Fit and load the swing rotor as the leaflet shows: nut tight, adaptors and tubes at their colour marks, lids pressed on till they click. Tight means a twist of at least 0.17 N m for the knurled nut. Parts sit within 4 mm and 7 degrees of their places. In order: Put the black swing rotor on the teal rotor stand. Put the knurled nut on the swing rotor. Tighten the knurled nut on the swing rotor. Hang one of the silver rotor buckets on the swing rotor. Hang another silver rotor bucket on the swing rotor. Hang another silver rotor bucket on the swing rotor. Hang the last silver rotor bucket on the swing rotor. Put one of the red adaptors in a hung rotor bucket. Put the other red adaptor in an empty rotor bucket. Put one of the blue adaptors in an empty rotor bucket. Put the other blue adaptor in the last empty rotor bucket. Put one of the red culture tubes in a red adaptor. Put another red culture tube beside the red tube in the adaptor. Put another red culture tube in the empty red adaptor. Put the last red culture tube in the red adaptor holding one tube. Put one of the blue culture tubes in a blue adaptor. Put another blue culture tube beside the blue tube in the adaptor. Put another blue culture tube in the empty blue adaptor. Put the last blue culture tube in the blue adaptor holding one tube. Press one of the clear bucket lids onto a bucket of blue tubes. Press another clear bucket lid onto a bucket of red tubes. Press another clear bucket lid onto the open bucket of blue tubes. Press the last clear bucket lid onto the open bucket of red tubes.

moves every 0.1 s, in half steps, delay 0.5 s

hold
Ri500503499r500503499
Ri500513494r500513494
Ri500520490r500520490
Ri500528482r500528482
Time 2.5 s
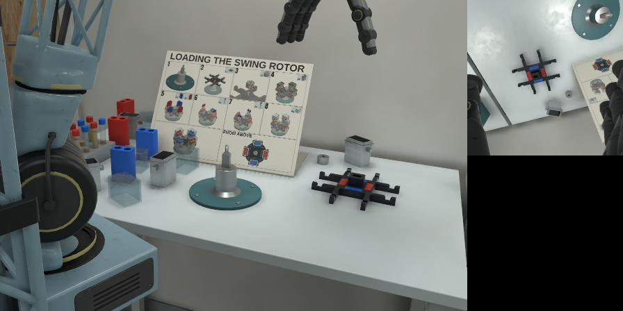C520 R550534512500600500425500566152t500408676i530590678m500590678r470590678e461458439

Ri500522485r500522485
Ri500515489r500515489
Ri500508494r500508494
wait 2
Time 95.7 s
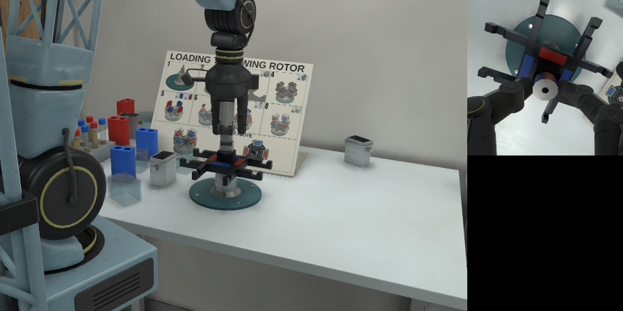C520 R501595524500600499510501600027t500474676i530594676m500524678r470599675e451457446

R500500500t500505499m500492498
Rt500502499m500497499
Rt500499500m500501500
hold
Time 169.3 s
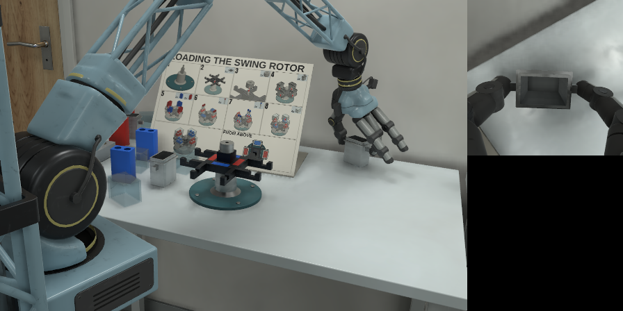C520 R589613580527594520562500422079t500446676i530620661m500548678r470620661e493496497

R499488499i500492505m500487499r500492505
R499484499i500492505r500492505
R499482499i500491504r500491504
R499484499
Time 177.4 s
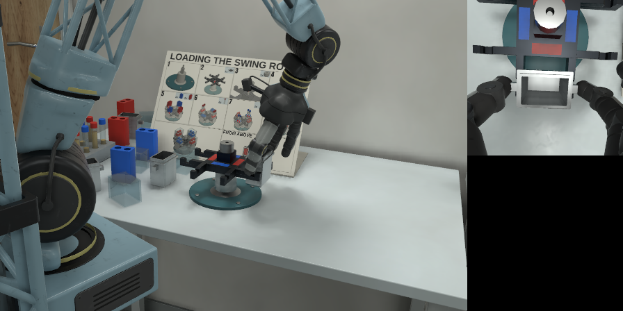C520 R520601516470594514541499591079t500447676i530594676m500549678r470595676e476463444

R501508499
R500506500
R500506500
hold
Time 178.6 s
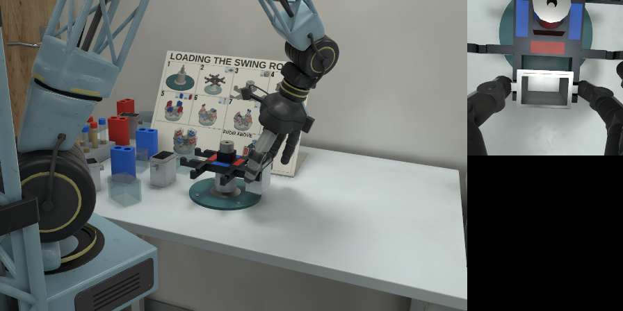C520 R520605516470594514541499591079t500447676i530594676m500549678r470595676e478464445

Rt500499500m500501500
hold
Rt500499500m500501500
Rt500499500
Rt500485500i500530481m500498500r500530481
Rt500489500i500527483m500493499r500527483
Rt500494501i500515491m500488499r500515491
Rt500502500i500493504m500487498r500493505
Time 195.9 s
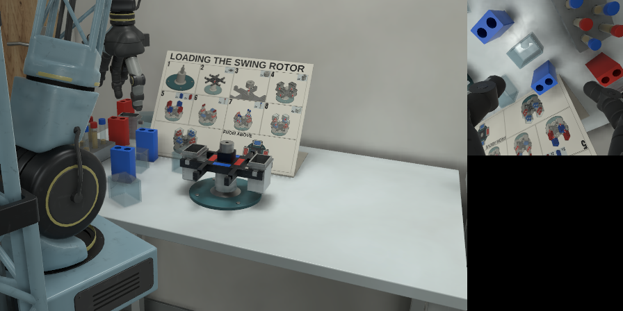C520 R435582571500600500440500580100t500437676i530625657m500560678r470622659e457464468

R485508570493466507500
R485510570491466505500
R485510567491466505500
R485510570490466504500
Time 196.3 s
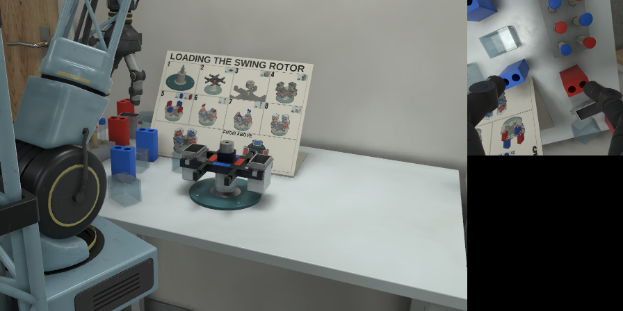C520 R429584584495600493421500562100t500437676i530625657m500560678r470622659e464474485

R486514572490466504500
R491524573487470504500
R501534567486478502500
R510544553487488501500
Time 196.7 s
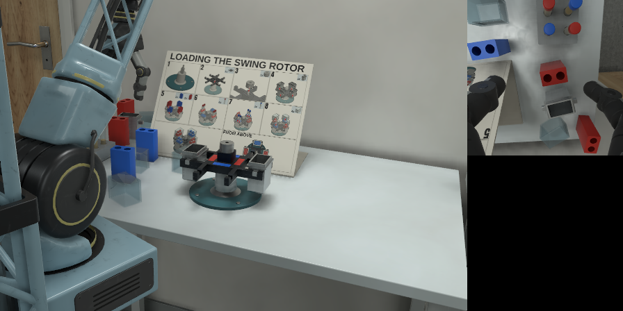C520 R426585599493599484408500539100t500437676i530625657m500560678r470622659e467488504

R514546536490496501500
R516544523494500500500
R511542512497500500500
R506536503
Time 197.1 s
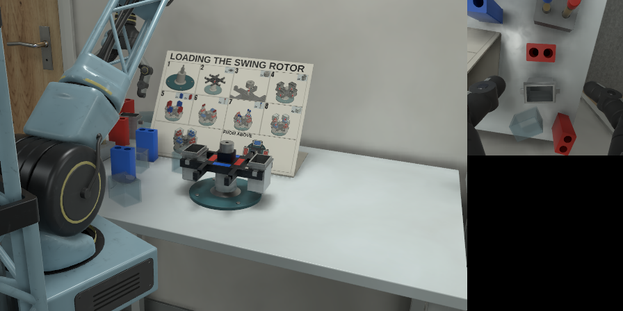C520 R424590614494596473402499518100t500437676i530625657m500560678r470622659e463507523

R503526500
R501518499
R500512500
hold
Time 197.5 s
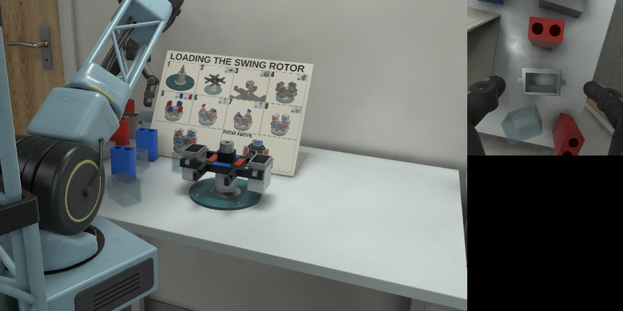C520 R427600620494594467401500516100t500437676i530625657m500560678r470622659e460519531

hold
hold
hold
Rt500502500m500498500r500502498
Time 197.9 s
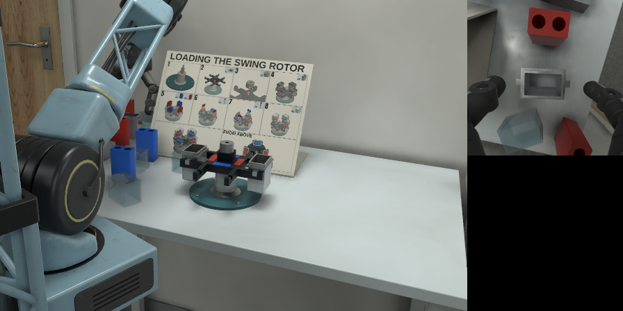C520 R427604620494594467401500516100t500437676i530625657m500560678r470622659e461521532

R501502499i500499501m500496500
R501506499t500506500i500495504m500491500r500499500
R501508499t500499500i500501500m500499500r500503497
R501510499t500501500i500501499r500505496
R501510499r500503497
R500510500r500505496
R500512500
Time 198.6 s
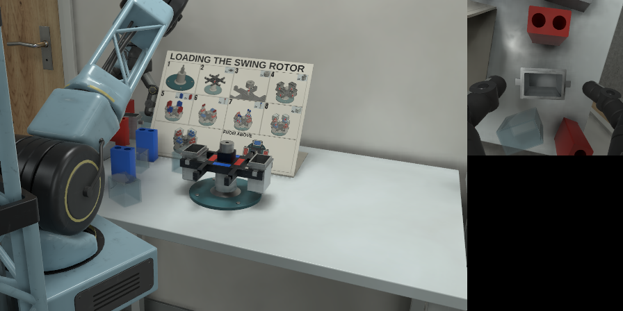C520 R427605620494594468401500516094t500439676i530624658m500557678r470621660e461521532

R501512499
R501510499
R501510499
R500510500
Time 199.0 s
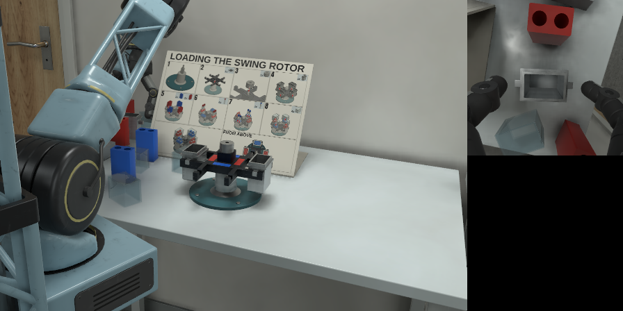C520 R427607620494594468401500516095t500440676i530624657m500558678r470622659e462521532

R501510499
R501510499
R503510500
R501508501
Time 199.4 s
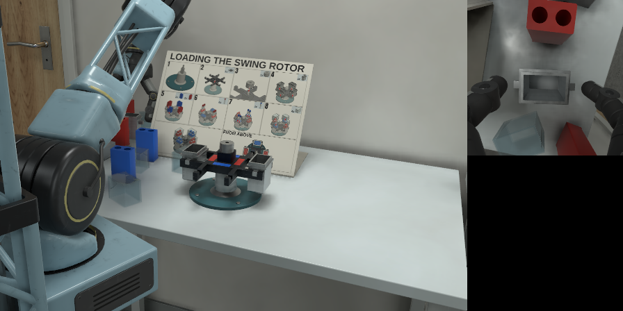C520 R427610619494594468401500516095t500440676i530624657m500558678r470625657e462522533

R500504500
R501502499
hold
hold
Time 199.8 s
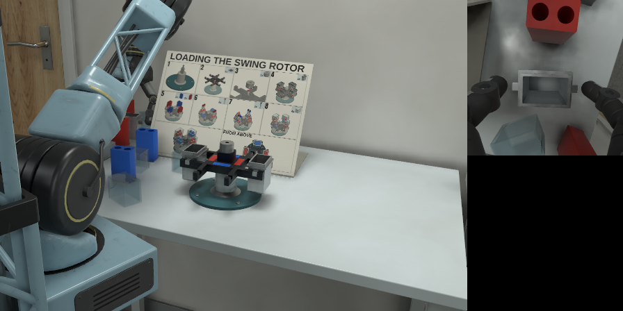C520 R428612619494594468401500516095t500440676i530624657m500558678r470625657e462523533

hold
Rt500503500m500497500
Rt500507500m500495500
Rt500510500m500495500
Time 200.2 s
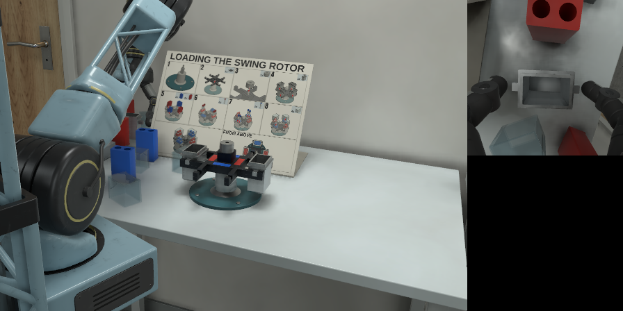C520 R428613619494594468401500516095t500440676i530624657m500558678r470625657e462523533

Rt500503500m500495500
Rt500501500m500495500
Rt500503500m500495500
Rt500502500i500499501r500499501
Rt500506500i500495504m500492500r500495504
Rt500508499i500493506m500488499r500493506
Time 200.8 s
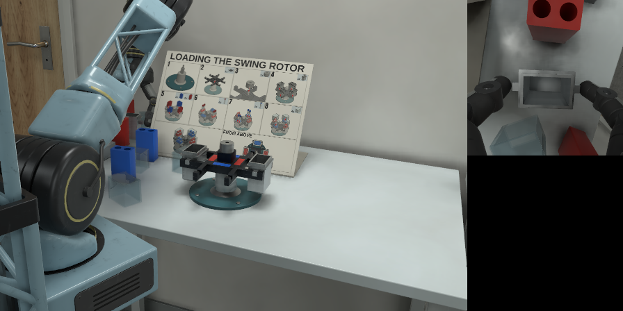C520 R428613619494594468401500516083t500446676i530624657m500553678r470625657e462523533

Ri500492506r500493506
R500496500t500509499i500492506m500487499r500492506
R499490499i500492506r500492506
R499480499i500492505r500492506
R499470499i500492505r500492505
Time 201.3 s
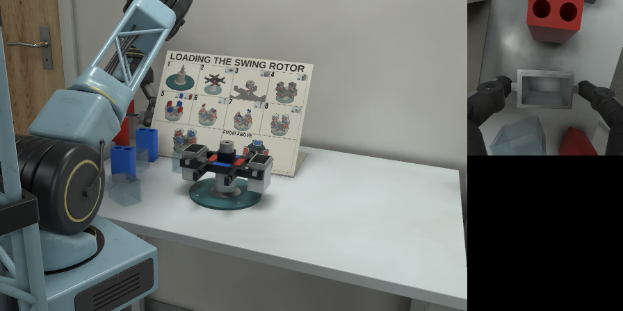C520 R428613619494594468401500516080t500447676i530621660m500550678r470621660e462523533

R499458499i500492505r500492505
R497446494i500492505r500493504e500482492
R498440483i500492504r500493504
R499438469500502500500i500492504r500494503
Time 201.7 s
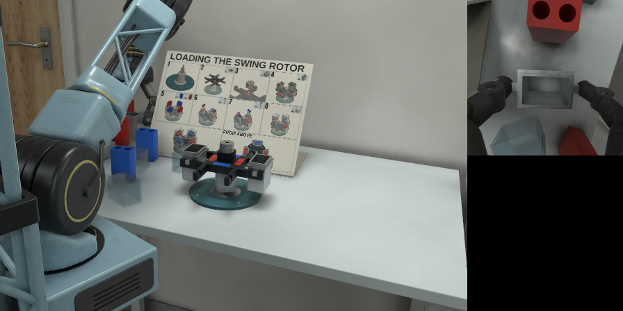C520 R428611619494594468401500516079t500448676i530612667m500550678r470612667e462522533

R498438450500504500500i500493504r500495503
R499444433497506500500
R500452422497506500500i500497502r500496501
R500458416499508501500r500499500
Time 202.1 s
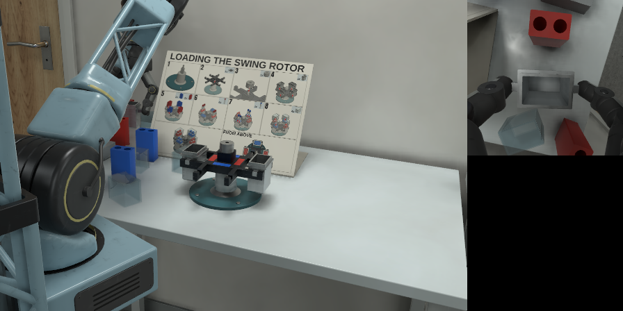C520 R427601618494595468401500516079t500448676i530602673m500550678r470603672e462517530

R510462416499508501500r500499500
R527466416499506501500r500498501
R544472423499506501500
R562482431499506501500e536456430
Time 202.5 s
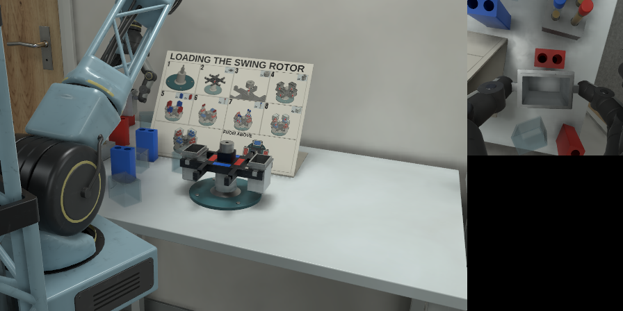C520 R427589605494595468402500520079t500448676i530595676m500550678r470598675e466503519

R575492440499506501500e537468437
R582496445e533472441
R579494447497504500500e526472445
R579494450499504499500e523476447
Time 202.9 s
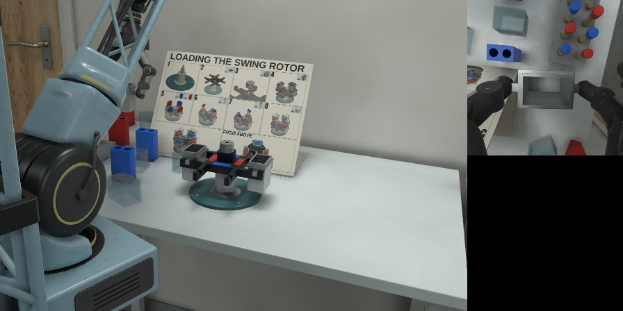C520 R432582587492595469403500525079t500448676i530595676m500551678r470596676e472488502

R579496453499504499500e521478449
R580494452500504500500
R580494452499504501500
R581494449497504500500
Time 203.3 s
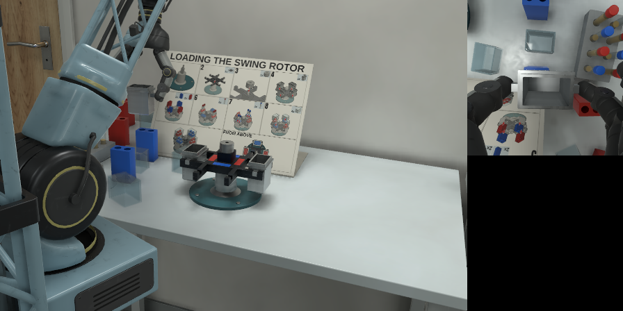C520 R448581575490595469404500528079t500448676i530595676m500551678r470595676e479481489

R582496450499504499500
R583498452
R586504455
R583508460
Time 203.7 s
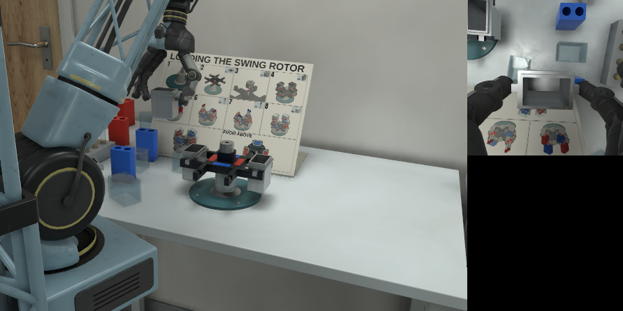C520 R465580564489595469405499531079t500448676i530595676m500551678r470595676e483476477

R577508466
R571508468
R565508471499502499500
R556508476
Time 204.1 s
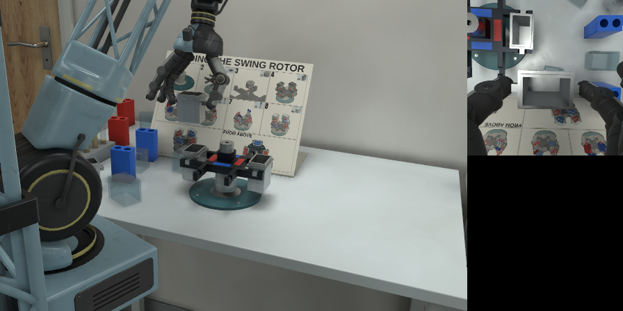C520 R483580554489595469405500533079t500448676i530595676m500551678r470595676e485473467

R548510481500500500500
R540516485
R530520489
R514524495
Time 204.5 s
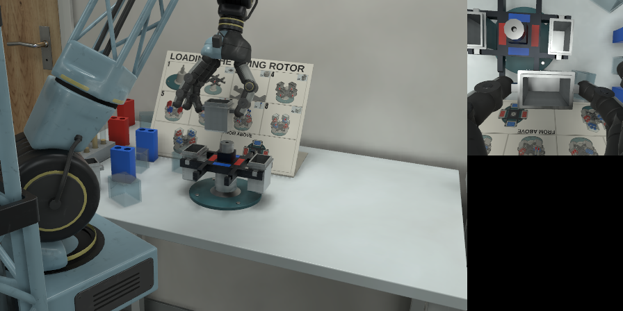C520 R499582547489594469406500533079t500448676i530595676m500550678r470595676e489473463

R503522497
R499516499e510506502
R497510500
hold
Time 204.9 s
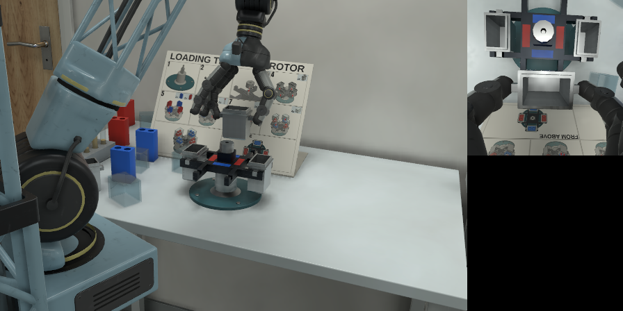C520 R508585543488594469406499533079t500448676i530595676m500550678r470595676e492474461

hold
hold
hold
hold
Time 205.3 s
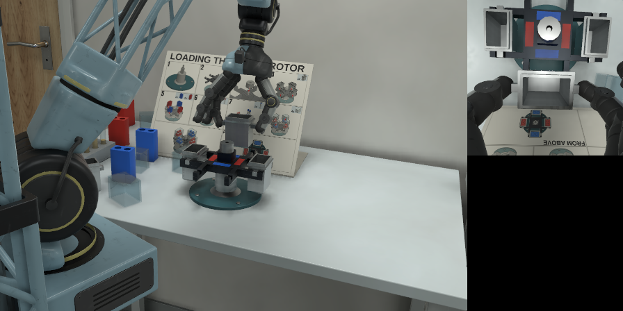C520 R508589543489594469406500533079t500448676i530595676m500550678r470595676e494476462

R500502500
R500506500501502501500
R500508500503502503500
R500508500
R500510500501500501500
R501510501
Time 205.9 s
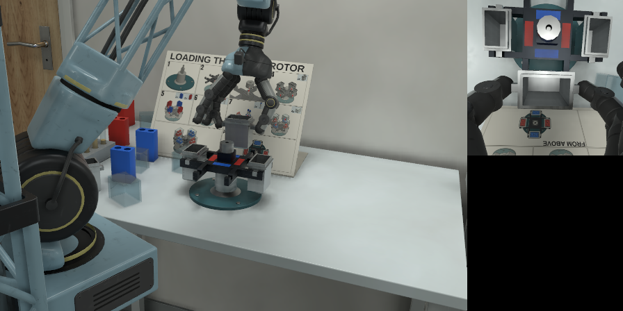C520 R508590543489594469406500533079t500448676i530595676m500550678r470595676e495476462

R501510499
R500510500
R500510500
R500508500
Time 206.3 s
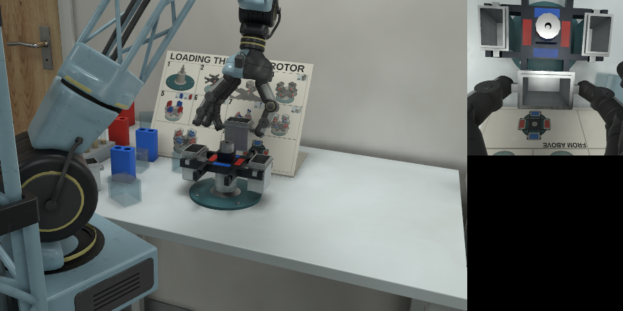C520 R508592543487595470406498534079t500448676i530595676m500550678r470595676e496476462

R499508501
R499510501
R500510500
R499510499
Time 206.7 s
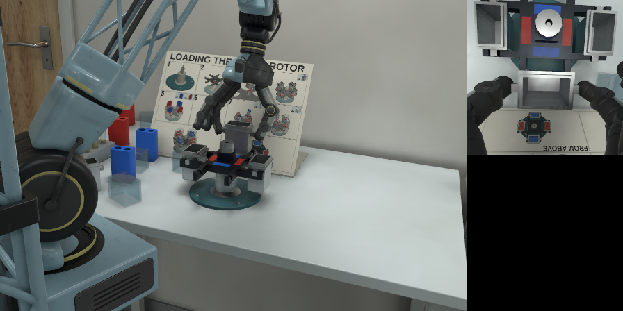C520 R508594543487595470406498534079t500448676i530595676m500550678r470595676e497477462

R499510499
R500510500
R501510501
R500510500
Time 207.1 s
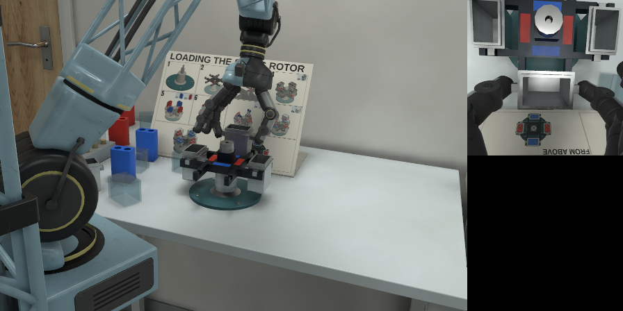C520 R508596544487595470406498534079t500448676i530595676m500550678r470595676e497478463

R500510500
R500510500
R500510500
R500510500
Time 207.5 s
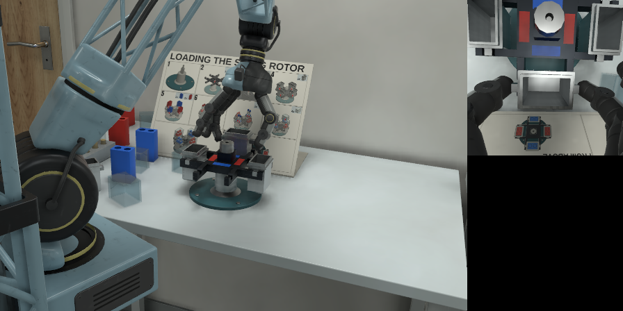C520 R508599544487595470406498534079t500448676i530595676m500550678r470595676e498479464

R500510500
R500512500
R501510499
R501510499
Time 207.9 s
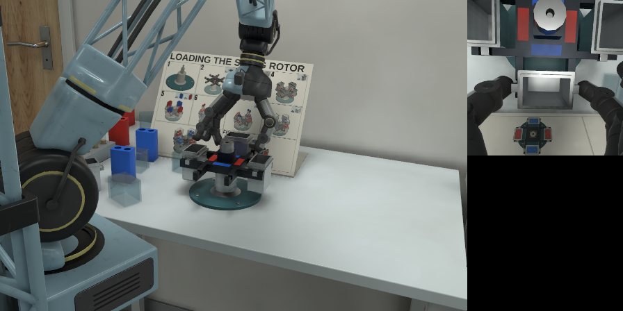C520 R508601544487595470406498534079t500448676i530595676m500550678r470595676e499479465

R500510500
R500508500
R500506500
hold
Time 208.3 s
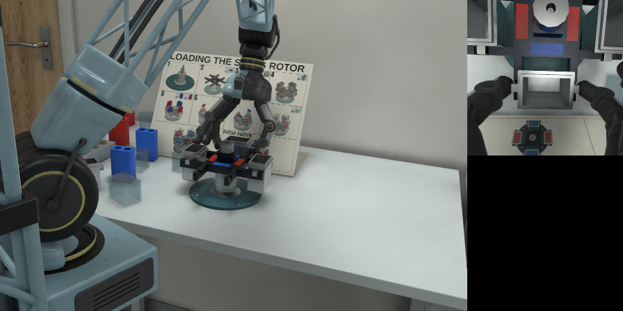C520 R508604543487595470406498534079t500448676i530595676m500550678r470595676e500480466

R499502499
R500498500
R500498500
hold
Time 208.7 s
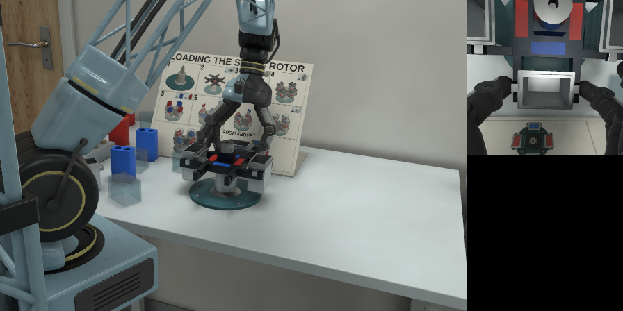C520 R508606543487595470406498534079t500448676i530595676m500550678r470595676e501481466

hold
hold
hold
Rt500504500m500493499
Rt500499500m500499500
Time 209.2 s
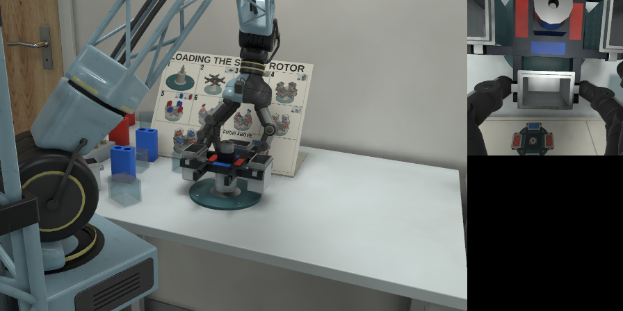C520 R508606543487595470406498534081t500447676i530595676m500551678r470595676e501481466

Rm500501500
hold
Rt500501500m500499500
hold
Rt500486501i500529481m500496500r500529481
Rt500489501i500524485m500491500r500524486
Rt500492500i500510494m500489499r500510494
Rt500499500i500492505m500490499r500492505
Rt500503499i500508493m500513500r500506495
Rt500502499i500512491m500518500r500512491
Ri500512491m500518500e491496505
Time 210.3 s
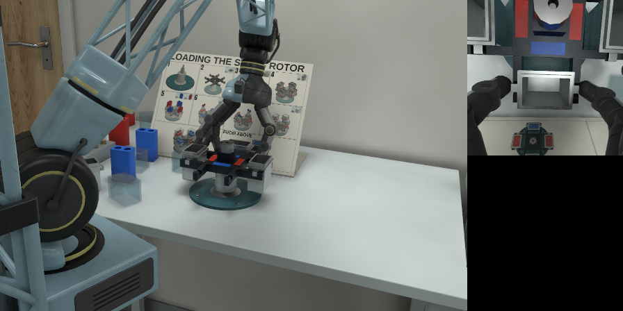C520 R508606543487595470406498534088t500439677i530614665m500550678r470614665e500481466

Ri500506495m500506500r500505496e478490512
Rm500499500r500505496e469488517
R499500499e467488517
Re468488515
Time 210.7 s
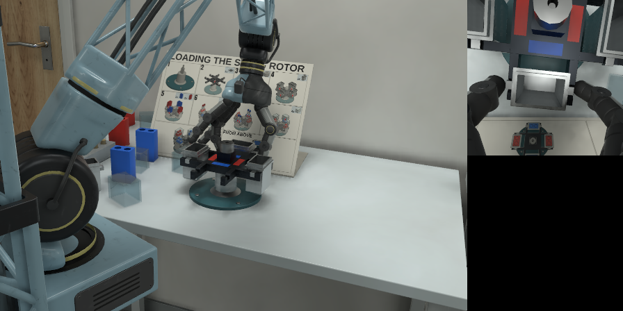C520 R508606543487595470406498534093t500438676i530619661m500555678r470616665e500481466

R500500500e469490517
R500500500500500500500e471490515
R500500500e471492515
Re471492515
